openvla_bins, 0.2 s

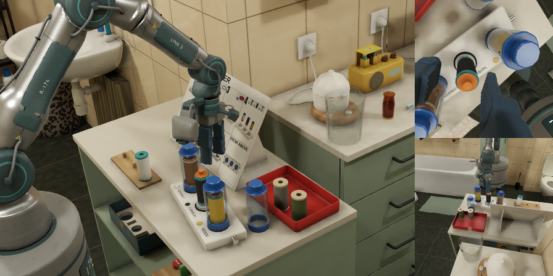R 0 56 1614, 0 93 36, -51 31 -80, 53. Base. Camera 1838, -10 -86 -50

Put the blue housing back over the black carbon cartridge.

157 132 111 138 130 123 149 128 128 128
